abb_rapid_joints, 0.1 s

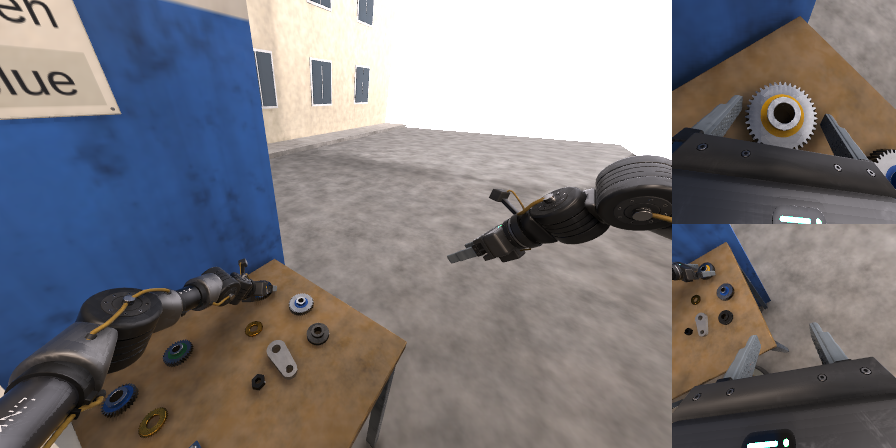R joints 129 78 -108 123 -65 2 -65, 511 -411 1115, 59 26 -76, 40 -91 0, 70. L joints 78 8 -122 42 -20 -8 -58, 813 149 801, 68 -15 -72, -22 -98 0, 110. Torso joints 728. Base. Head -11 30. Camera 139 -18 1449, 85 -17 -50, -20 -98 0
T_ROB_R: MoveAbsJ [128.8,77.6,-108.3,122.7,-64.8,2.0,-65.4], vmax, fine, tool0;
T_ROB_R: g_MoveTo 69.6;
T_ROB_L: MoveAbsJ [78.2,8.0,-121.6,42.2,-20.1,-8.0,-58.4], vmax, fine, tool0;
T_ROB_L: g_MoveTo 110.0;
Set_torso [728.2];
Set_base [0.0,0.0,0.0];
Set_head [-11.4,29.9];

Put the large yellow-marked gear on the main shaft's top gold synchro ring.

T_ROB_L: MoveAbsJ [77.6,7.5,-121.7,40.9,-19.7,-7.6,-58.6], vmax, fine, tool0;
Set_base [0.2,0.0,0.0];
